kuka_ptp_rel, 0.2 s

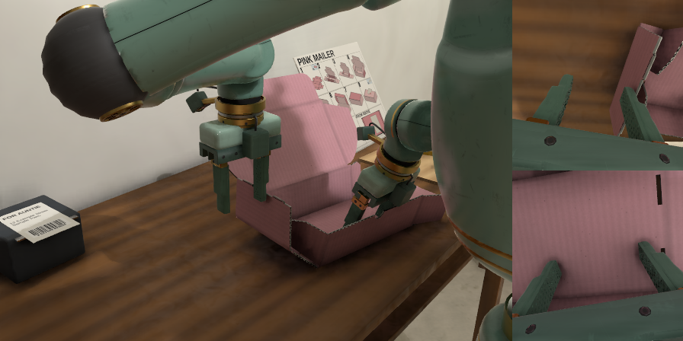R joints 8 -3 -52 98 20 -103 70, 331 44 17, 35 8 -93, 24 -97 0, 89. L joints 39 66 -60 126 92 -102 96, 324 292 122, 0 0 -100, 15 -99 0, 55. Torso joints 390. Base. Camera -317 619 463, 81 -44 -38, -48 -88 0

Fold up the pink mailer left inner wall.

L: PTP_REL {A1 0.34, A2 -0.48, A3 -0.11, A4 -0.02, A5 0.26, A6 -0.58, A7 0.56}
L: GRIP(55.6)
